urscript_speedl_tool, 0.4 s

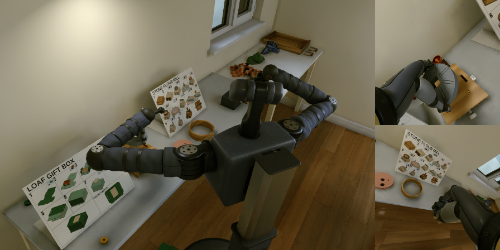R 358 818 1323, 0 100 0, -57 0 82, 0, tips 14 39 123, 21 48 125, 4 50 125, -12 51 122, -27 53 110. L -191 973 1150, -1 100 0, 70 1 -71, 96, tips 15 14 122, 21 -114 119, 4 -114 122, -13 -110 120, -28 -105 102. Base. Camera 1954, 4 61 79, 100 -7 0

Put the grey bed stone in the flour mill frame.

speedl(in_tool([0.000, 0.000, 0.000, 0.00, 0.00, 0.00]), a=5) # right
rq_move(255) # right
set_thumb([0.000, 0.000, 0.000]) # right
set_index([0.000, 0.000, 0.000]) # right
set_middle([0.000, 0.000, 0.000]) # right
set_ring([0.000, 0.000, 0.000]) # right
set_little([0.000, 0.000, 0.000]) # right
speedl(in_tool([0.004, 0.001, 0.000, 0.00, 0.00, 0.00]), a=5) # left
rq_move(0) # left
set_thumb([0.000, 0.000, 0.000]) # left
set_index([0.000, 0.000, 0.000]) # left
set_middle([0.000, 0.000, 0.000]) # left
set_ring([0.000, 0.000, 0.000]) # left
set_little([0.000, 0.000, 0.000]) # left
set_base([0.000, 0.000, 0.000])
